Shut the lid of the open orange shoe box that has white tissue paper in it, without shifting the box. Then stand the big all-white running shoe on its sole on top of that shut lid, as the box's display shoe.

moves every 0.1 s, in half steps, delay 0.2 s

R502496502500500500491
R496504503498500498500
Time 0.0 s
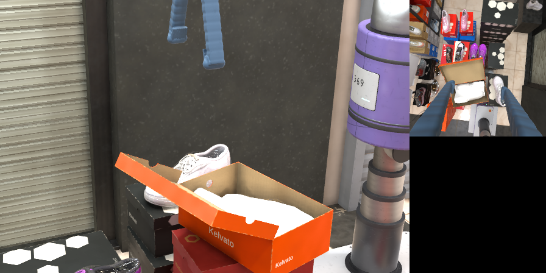C524 R501616621499600500460500591190e582474685

R485516505494500499465
R463538511487500496500
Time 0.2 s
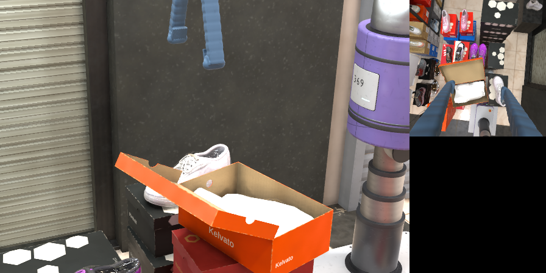C524 R501616621500600500460500591184e582474685

R443560519478500494460
R427578522474500493500
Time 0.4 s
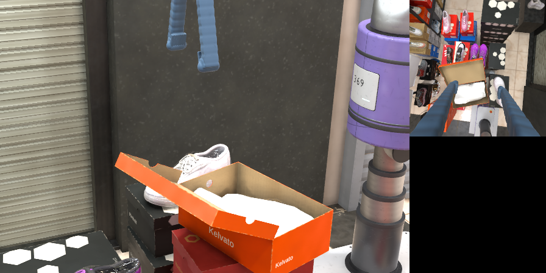C524 R499619622500600497459503591156e581475686

R421586523470500493460
R421586523470500493470
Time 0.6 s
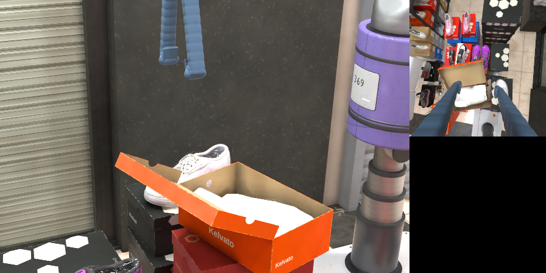C524 R492627624504599489460512591127e574478689

R417586526468502494460
R417588524469502496471
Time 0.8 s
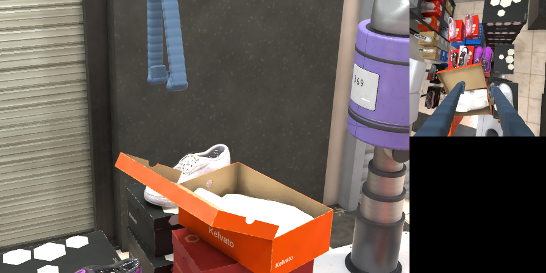C524 R483637626507597479460522589097e565484693

R419590521469502496460
R426586518471502495471
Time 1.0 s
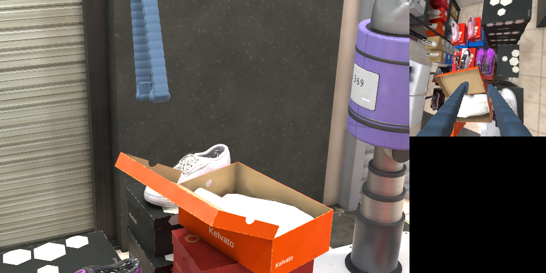C524 R474647629511594468461533586068e554493698

R431586511473502495500
R439584501473502497474
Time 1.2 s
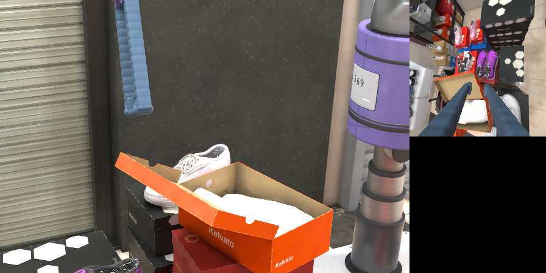C524 R466657632513590459463543582039e543503703

R452584493473502497500
R459582485475502499479
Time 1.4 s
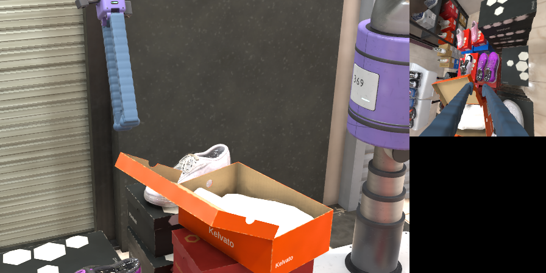C524 R458667632516586451464551578032e533516708

R468586471480502500500
R482588457486502501500
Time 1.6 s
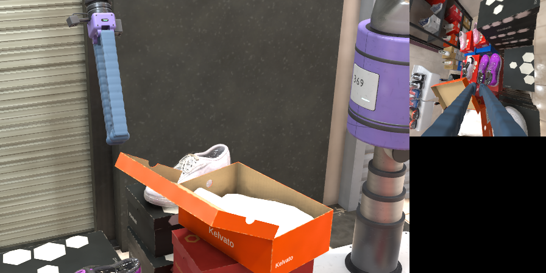C524 R453676632518581444465559573006e526530712

R500582445492502501500
R513572437
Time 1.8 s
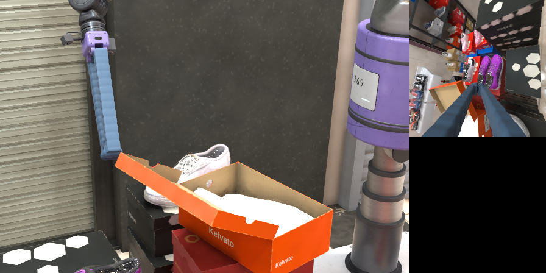C524 R450686628519577439466563569000e520544713

R524560430
R526550432
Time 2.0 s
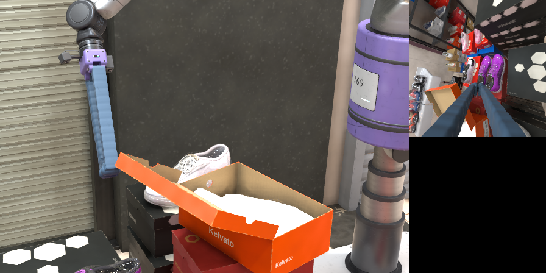C524 R450695622520576438466565568000e518554711

R531540439498502502500
R530524452
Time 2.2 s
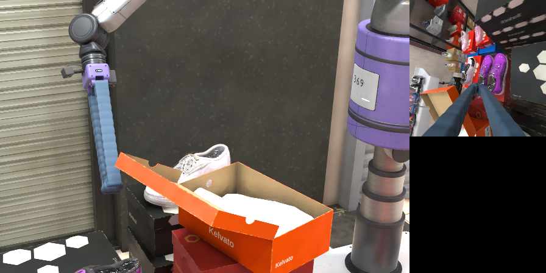C524 R453702615519576437466565568000e518559706

R524500475
R520478496
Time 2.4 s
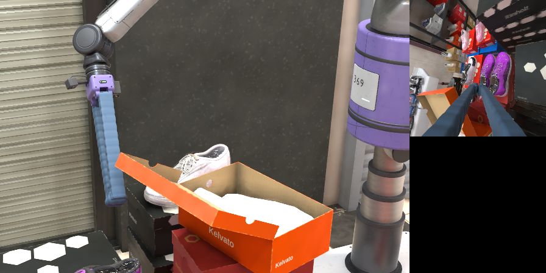C524 R456706608519575437466565568000e519561702

R519462513
R522452518
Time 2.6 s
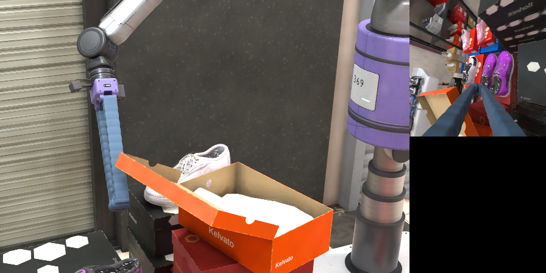C524 R458706606518575437466565568000e520560699

R529440527
R537432536
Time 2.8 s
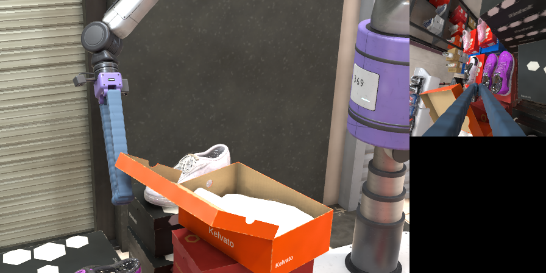C524 R460702608517575436466565568000e521554700

R545432542
R547440546
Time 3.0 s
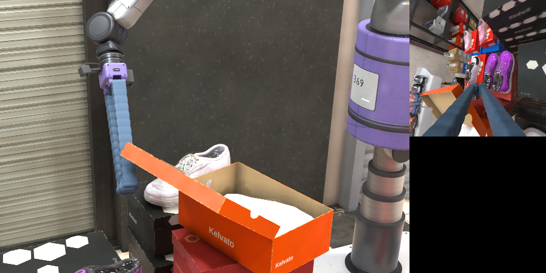C524 R463696611517575436466565568000e523546702

R552448547
R556452550
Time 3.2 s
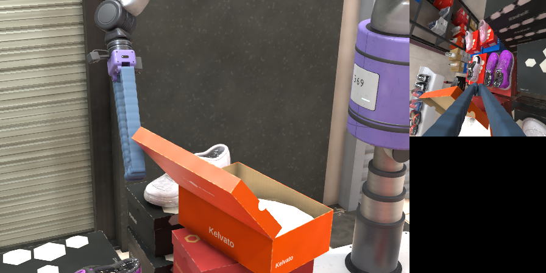C524 R468689616516575436466565568000e525536704

R557460554
R559470556
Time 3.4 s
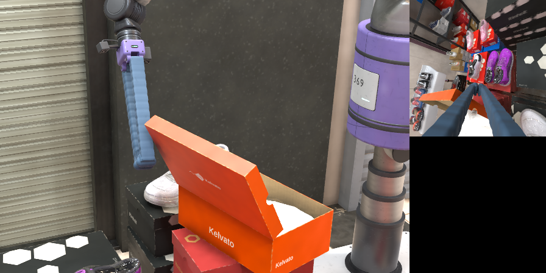C524 R474684621516575436466565568000e528527708

R559480554
R557486554
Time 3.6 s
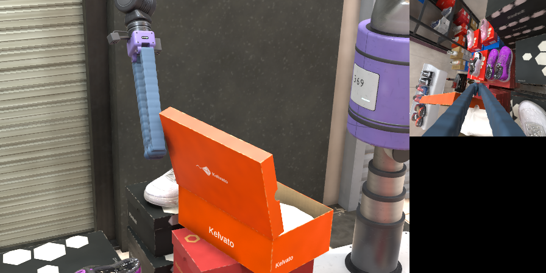C524 R480680627516575436466565568000e531520711

R554496551
R552502547
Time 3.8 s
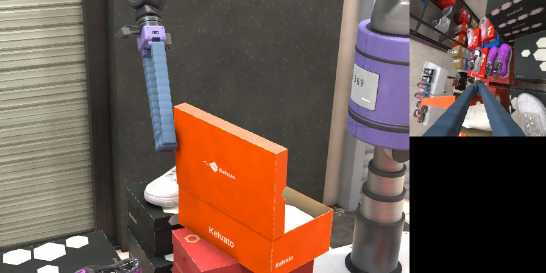C524 R486679633516575436466565568000e533514714

R549508546
R546510548
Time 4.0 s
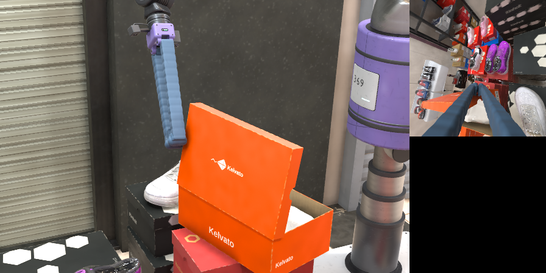C524 R492679638517575436466565568000e534510718

R537510556511494502500
R525510571520492507527
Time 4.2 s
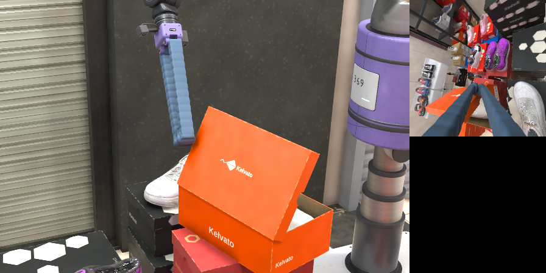C524 R497680643517575436466565568000e535508720

R517506590530488511500
R510504608539486513540
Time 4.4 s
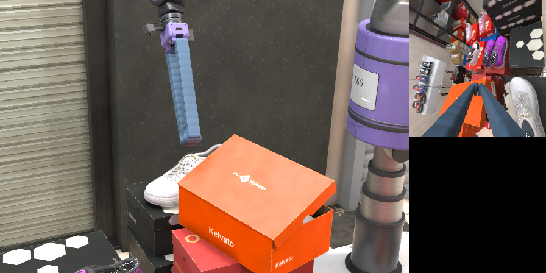C524 R500682650517578439464562570000e536506723

R504506619546484516540
R504514621548482517540
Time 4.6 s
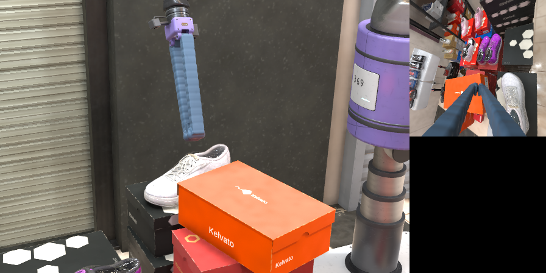C524 R502683661515585449458552574000e539501724

R501532612546482518540
R500548598544484516540
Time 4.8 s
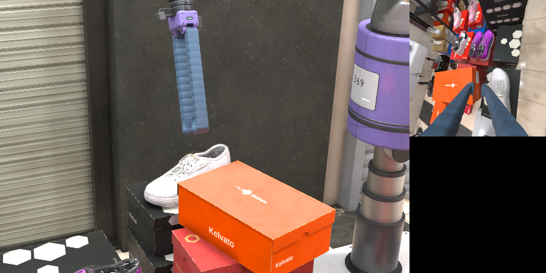C524 R502684674512592463451538579041e544495723

R500556567539488513540
R499558539535490512540
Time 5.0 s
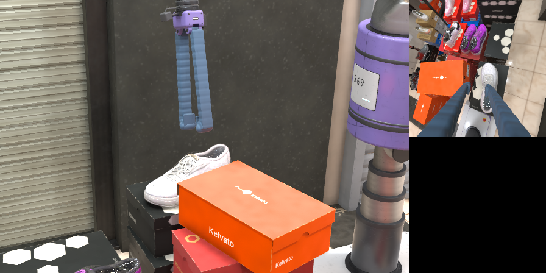C524 R503688686508597477444523580074e547492721

R499546518526492509540
R499528504518494507525
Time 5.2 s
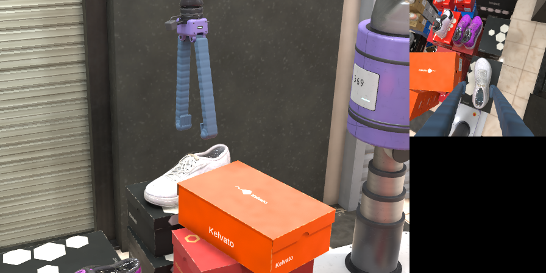C524 R503695692504599489441511580107e547493717

R500510502
hold
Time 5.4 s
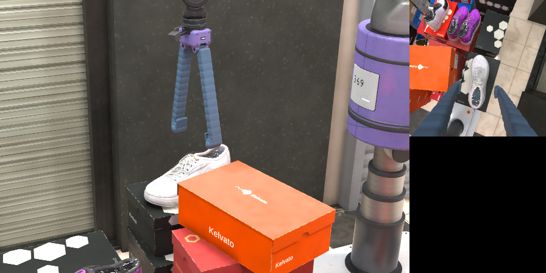C524 R502700693502600497438503579143e546496711

R500498500
R500498500500500502500
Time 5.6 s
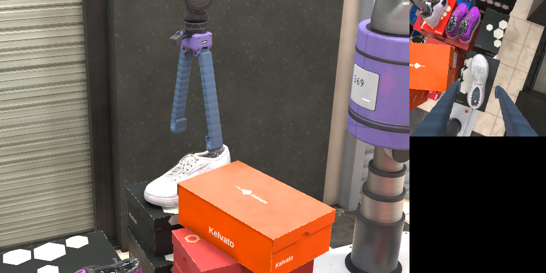C524 R502701693501600500438501578144e546497708

hold
hold
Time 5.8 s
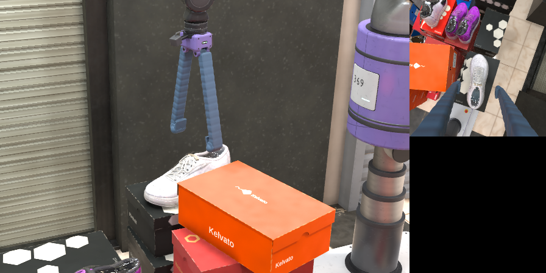C524 R502701693501600500438501578144e546497708

hold
hold
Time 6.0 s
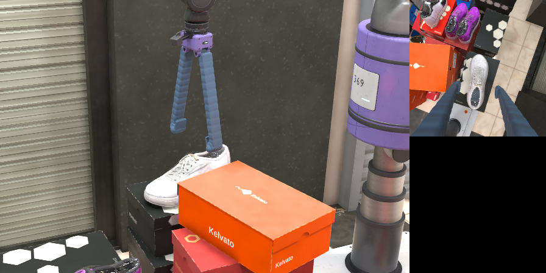C524 R502701693500600500438500578144e546497708

R502494502
R504492501
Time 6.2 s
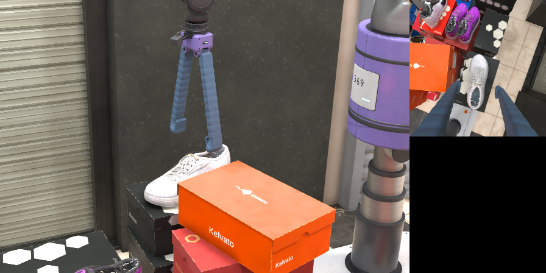C524 R502701693500600500438500578144e546497708

hold
hold
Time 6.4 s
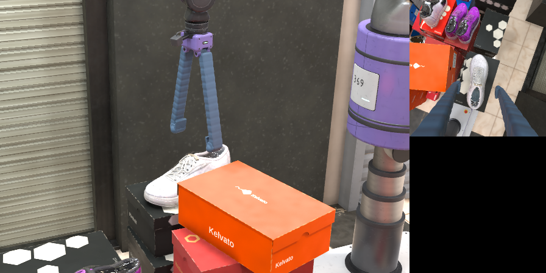C524 R502701693500600500438500578144e546497708

hold
hold
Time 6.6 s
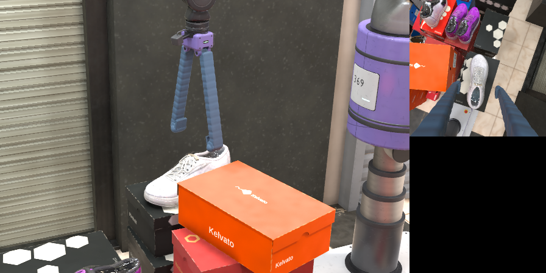C524 R502701693500600500438500578144e547497708

R500512502500500500496
R500532502500500500485
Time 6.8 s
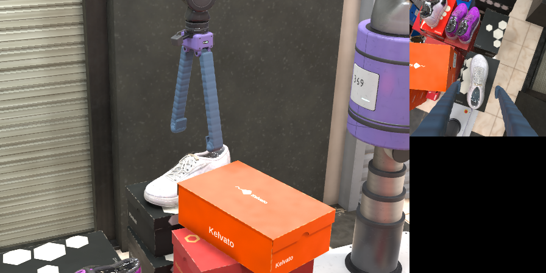C524 R502701693500600500438500578144e547497708

R500558500
R500574500500500502491
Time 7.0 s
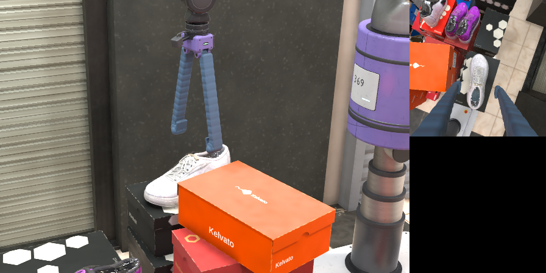C524 R503703693500600500438500578134e546498708

R500576500
R500564500500500502497
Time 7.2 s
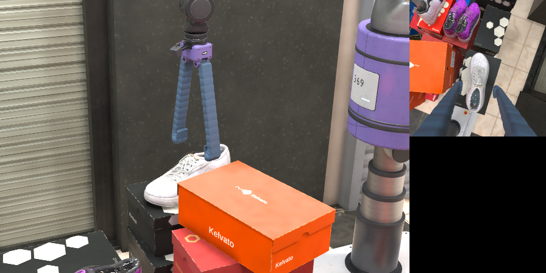C524 R502711693501600500438500578124e542503706

R500542502
R500524502
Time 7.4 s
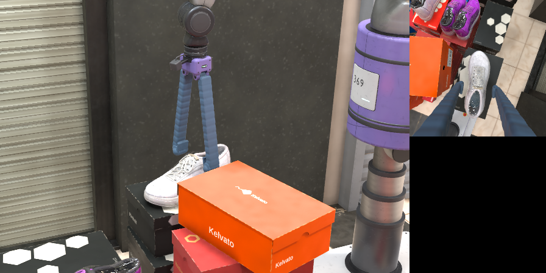C524 R502719693501600501438500578118e538510705

R502510500
R502502500
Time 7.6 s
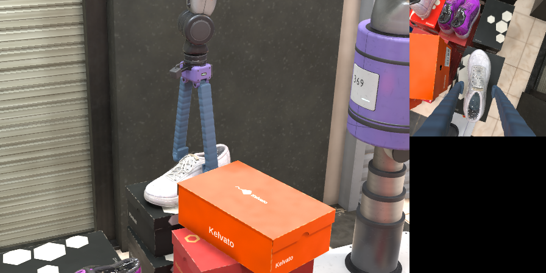C524 R502724693501600501438500578118e535515704

hold
R500496502498500500460
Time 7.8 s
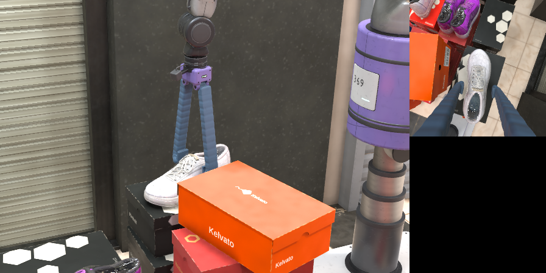C524 R502725693500600501438500578118e535516704

R502496502498500500460
R502496500500502500460
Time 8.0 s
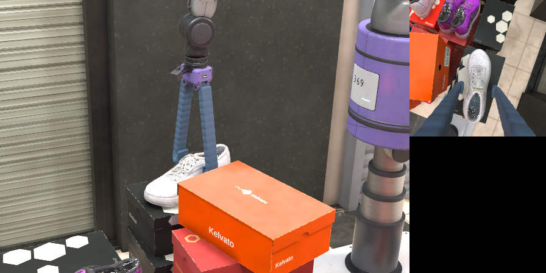C524 R502725693500600500437500578118e535516703

R502496500500500500460
R500496500500500500490
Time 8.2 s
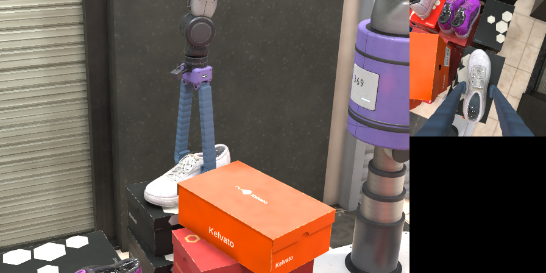C524 R502725693500600500438500578087e535516704

R500496502500500500490
R502496500500500500490
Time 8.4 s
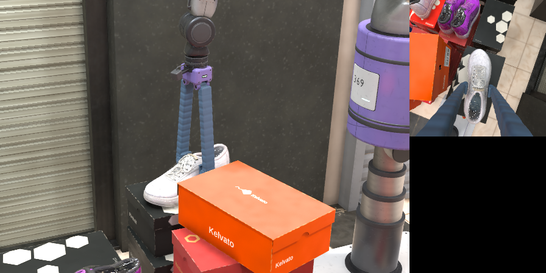C524 R502725693500600500438500578083e535516704

hold
hold
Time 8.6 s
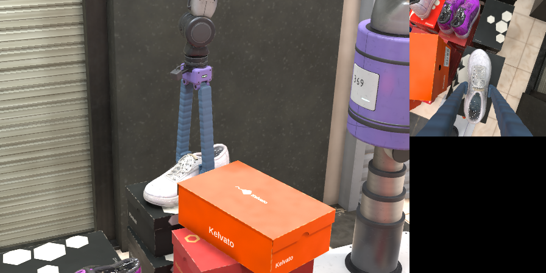C524 R502725693500600500438500578083e535516704

hold
hold
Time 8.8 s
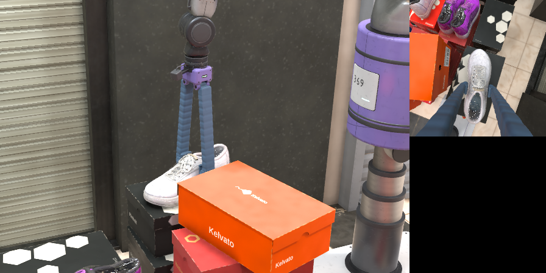C524 R502725693500600500438500578083e535516704

R500482502
R500464502
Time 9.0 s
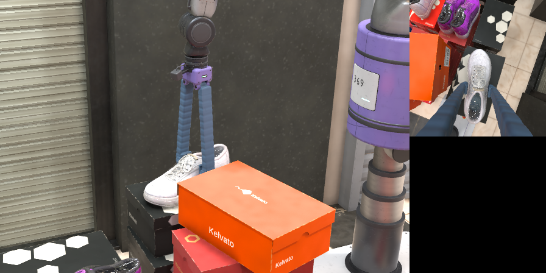C524 R502725693500600500438500578083e535516704

R502434500
R500406500
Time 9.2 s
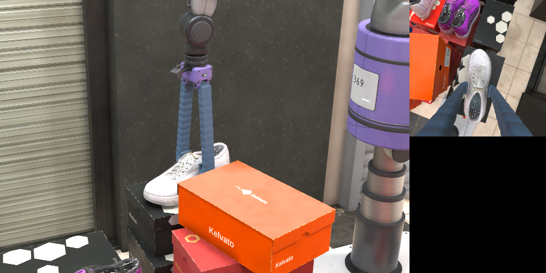C524 R502723693500600500438500578083e535515704

R502386502
R502378500
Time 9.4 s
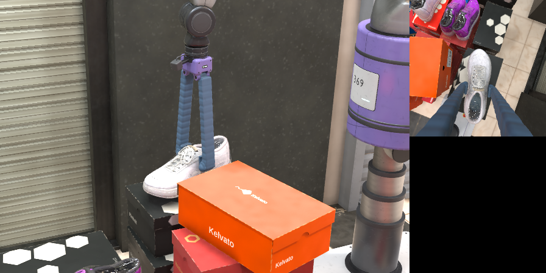C524 R502715693500600500438500578083e538510705

R502376500500498500500
R503382495500490500500
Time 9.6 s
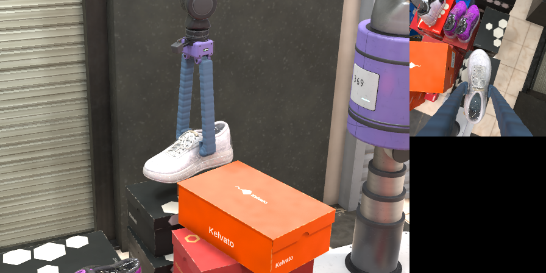C524 R502703693499600500438500578083e544500707

R512394479500470498500
R522412457500450498500
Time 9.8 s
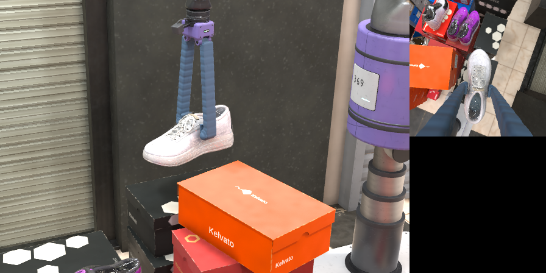C524 R502690693499600500437499577083e551491709

R534446431500442500500
R545476414500440500500
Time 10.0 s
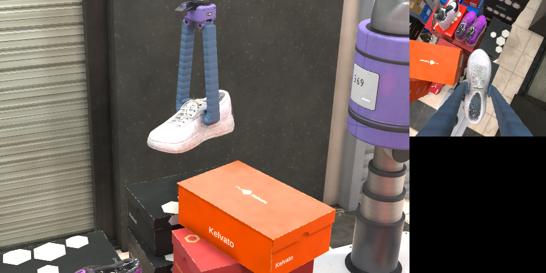C524 R504679690500600500426500567083e558483710

R549496405500440500500
R549498405498440498500
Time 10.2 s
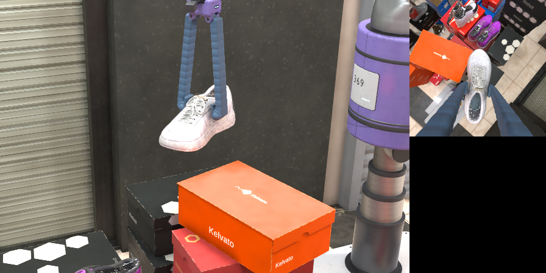C524 R508675682499600501413499549083e564479706

R551498405495440497500
R549498405496440499500
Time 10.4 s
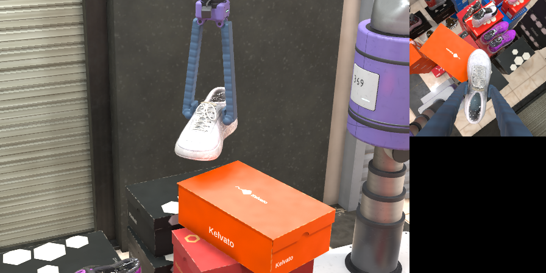C524 R513675671499600502404499527083e567479699

R549498405496442499500
R549498405498442498500
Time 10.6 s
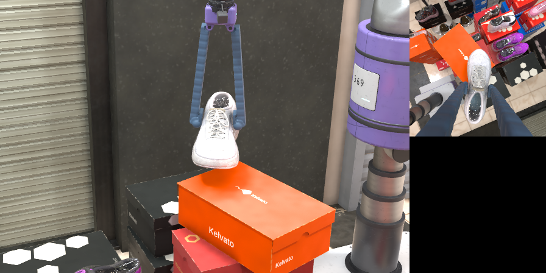C524 R518676661500600502400499505083e570480693

R549498405496440499500
R549500405495440497500
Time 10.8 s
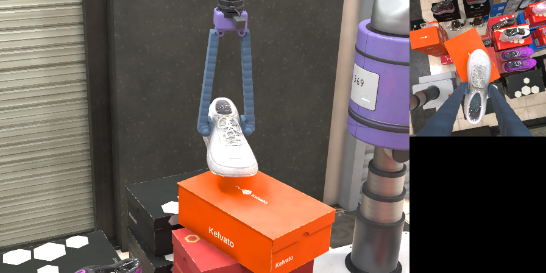C524 R524676650499600502402500482083e573480686

R545508414495444497500
R539522424496452499500
